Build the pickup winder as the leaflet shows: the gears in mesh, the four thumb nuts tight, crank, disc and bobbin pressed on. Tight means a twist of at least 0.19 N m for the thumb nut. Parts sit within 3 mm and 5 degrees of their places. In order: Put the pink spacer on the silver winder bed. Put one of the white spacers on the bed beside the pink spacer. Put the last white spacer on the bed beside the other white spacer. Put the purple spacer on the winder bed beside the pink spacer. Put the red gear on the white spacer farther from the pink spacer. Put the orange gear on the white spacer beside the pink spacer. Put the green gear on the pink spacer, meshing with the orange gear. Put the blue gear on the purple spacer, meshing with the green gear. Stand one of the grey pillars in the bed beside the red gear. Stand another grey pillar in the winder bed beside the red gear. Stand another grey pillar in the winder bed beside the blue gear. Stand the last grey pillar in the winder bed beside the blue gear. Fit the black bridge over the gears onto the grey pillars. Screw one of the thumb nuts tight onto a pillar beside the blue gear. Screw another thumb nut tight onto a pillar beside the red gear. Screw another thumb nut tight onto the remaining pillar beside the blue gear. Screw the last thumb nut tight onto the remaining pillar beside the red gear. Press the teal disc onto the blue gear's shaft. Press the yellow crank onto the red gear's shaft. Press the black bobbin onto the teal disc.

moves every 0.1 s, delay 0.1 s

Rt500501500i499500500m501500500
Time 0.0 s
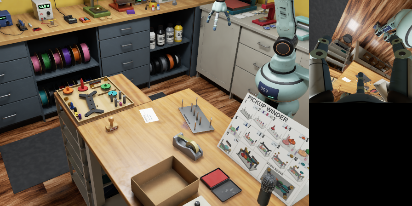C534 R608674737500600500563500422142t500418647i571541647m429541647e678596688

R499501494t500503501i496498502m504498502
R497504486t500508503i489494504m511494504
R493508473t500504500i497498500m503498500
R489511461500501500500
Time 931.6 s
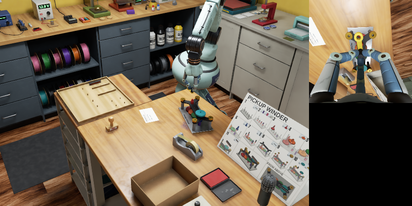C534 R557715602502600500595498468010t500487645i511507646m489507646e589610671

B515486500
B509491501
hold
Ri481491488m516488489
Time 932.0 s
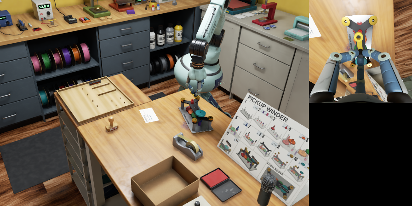C534 R560714593502600500595498468010t500487645i511507646m489507646e592610661

hold
hold
hold
R500503500500501500500
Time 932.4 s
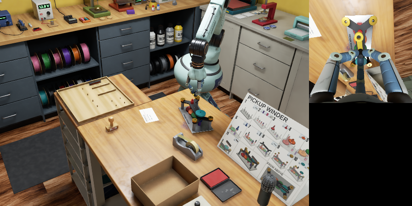C534 R560714593502600500595498468010t500487645i511507646m489507646e592610662

R500506501500502500500
R500511501500503500500
R501515500500503500500
R501516500500504500500
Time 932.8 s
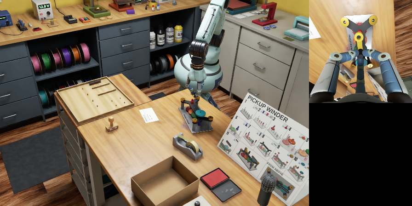C534 R560718593502600500594498465010t500487645i511507646m489507646e592611660

R500515499500504500500
R500509499
hold
hold
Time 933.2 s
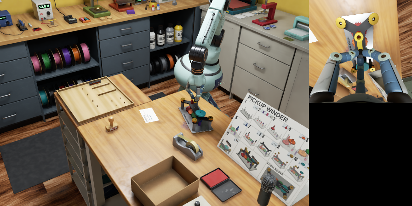C534 R560723593502600500592498462010t500487645i511507646m489507646e591612658

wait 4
R500501500
R499502500
R499503499
R499503499
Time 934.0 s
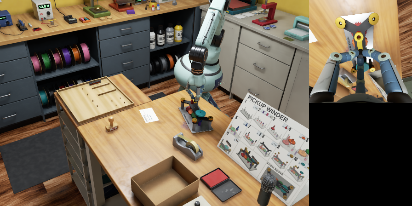C534 R560723593502600500592498462010t500487645i511507646m489507646e591612658

hold
hold
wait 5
R500501499
hold
